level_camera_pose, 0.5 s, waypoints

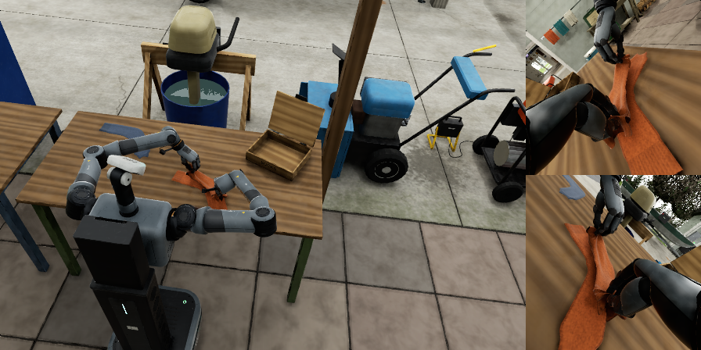R -108 1454 1245, 0 100 3, -15 -3 99, 0, tips 17 44 121, 25 60 124, 6 60 124, -13 54 121. L -266 1456 1403, 3 100 -1, -96 3 29, 0, tips 17 -47 120, 25 -61 125, 6 -60 124, -13 -54 121. Base. Camera 1524, 5 72 69, 100 -7 0
R473863561500600503485497599000t500500500i500500500m500500500r500500500 L433864601503600499404503529000t500500500i500500500m500500500r500500500 B500500500

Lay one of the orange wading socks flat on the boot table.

R471869559500600502481498598000t505529484i498478490m500488494 L431869599t505473484i498522491m500512495
